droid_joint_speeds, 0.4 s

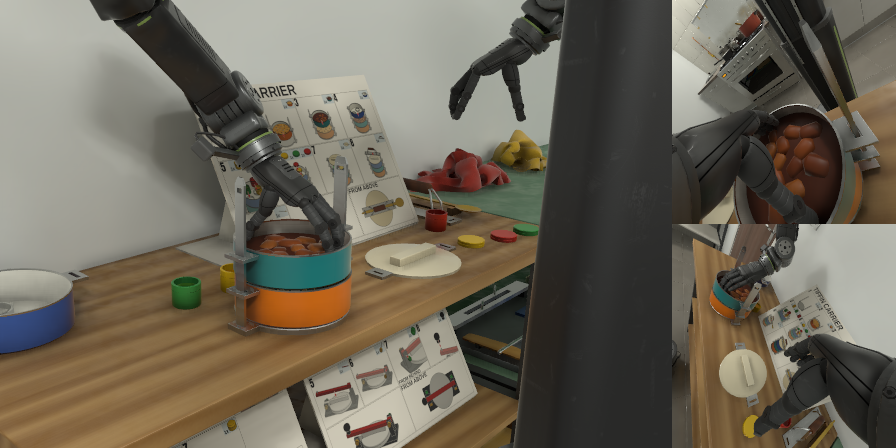R joints 45 44 -53 92 83 -64 -42, 516 -156 242, 0 0 -100, 28 96 0, 81, tips 13 -10 103, 18 89 104, 3 89 105, -11 90 102, -24 88 86. L joints 66 43 -114 84 121 -52 -108, 374 187 93, -1 2 -100, 61 79 1, 81, tips 13 23 96, 18 -101 97, 3 -102 98, -11 -103 94, -24 -99 77. Torso joints 938. Base. Camera -537 379 414, 92 -26 -29, -26 -96 3

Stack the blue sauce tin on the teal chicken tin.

[0.00, 0.00, 0.00, 0.01, 0.00, 0.00, 0.00, 0.00, 0.000, 0.000, 0.000, 0.000, 0.000, 0.000, 0.000, 0.000, 0.000, 0.000, 0.000, 0.000, 0.000, 0.000, 0.000, 0.27, 0.18, -0.04, 0.36, -0.05, -0.08, 0.23, 0.00, 0.000, 0.000, 0.000, 0.000, 0.000, 0.000, 0.000, 0.000, 0.000, 0.000, 0.000, 0.000, 0.000, 0.000, 0.000, -0.001, 0.000, 0.000, 0.000]
